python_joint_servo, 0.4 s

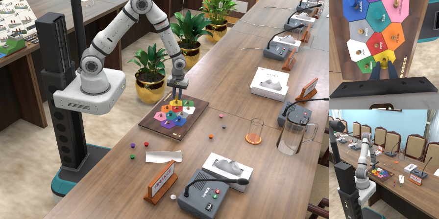R joints -19 34 121 0 25 -68, 485 146 65, 0 0 -100, -100 6 0, 20. Torso joints 486. Base. Camera 779 -1367 1105, -19 78 -59, 97 25 3
arm.servo_j([-0.330, 0.595, 2.105, 0.005, 0.437, -1.186])
arm.gripper.move(0.020)
torso.move(0.486)
base.move(0.000, 0.000, 0.000)

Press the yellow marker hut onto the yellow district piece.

arm.servo_j([-0.330, 0.600, 2.108, 0.004, 0.429, -1.185])
arm.gripper.move(0.000)
